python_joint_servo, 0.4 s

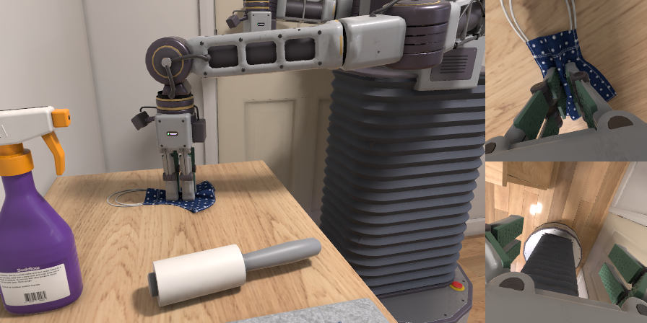R joints 94 23 -84 98 95 -97 76, 507 15 991, 0 0 -100, 0 -100 0, 112. L joints 79 34 -82 47 82 -85 -1, 744 365 819, 0 0 -100, -24 -97 1, 12. Torso joints 271. Camera 772 983 1098, -21 -91 -35, -97 23 0
right.servo_j([1.647, 0.396, -1.471, 1.716, 1.657, -1.689, 1.329])
right.gripper.move(0.112)
left.servo_j([1.382, 0.589, -1.434, 0.827, 1.438, -1.487, -0.013])
left.gripper.move(0.012)
torso.move(0.271)

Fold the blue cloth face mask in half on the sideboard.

right.servo_j([1.648, 0.396, -1.471, 1.715, 1.657, -1.689, 1.329])
left.servo_j([1.381, 0.575, -1.433, 0.802, 1.437, -1.484, -0.032])
left.gripper.move(0.006)
